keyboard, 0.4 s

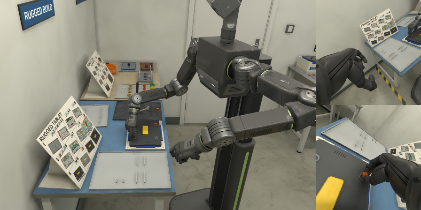R -109 824 1227, 5 100 -6, -20 -5 -98, 9, tips 13 29 104, 20 51 105, 5 49 105, -9 36 47, -18 35 43. L 110 569 708, 4 95 31, 99 0 -12, 26, tips 13 -13 90, 13 -66 92, 6 -36 62, -8 -34 55, -18 -32 50. Base. Camera 875, 1 46 89, 100 -3 0

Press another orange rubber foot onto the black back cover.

R> f6 w1 k1 l6 x9 L> x1
